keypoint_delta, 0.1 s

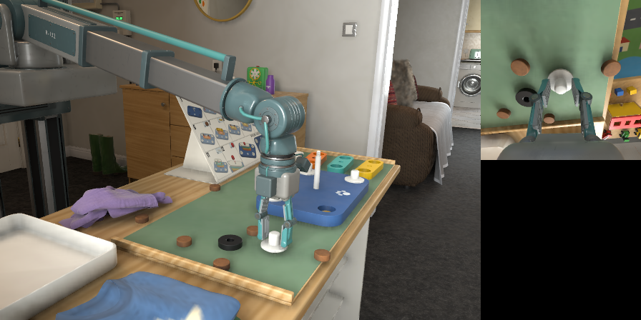R 71 352 732, 0 100 0, 81 0 -59, 39. Camera 389, 0 27 96, 100 -1 0

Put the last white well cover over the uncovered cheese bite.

R500500500519500487482500514
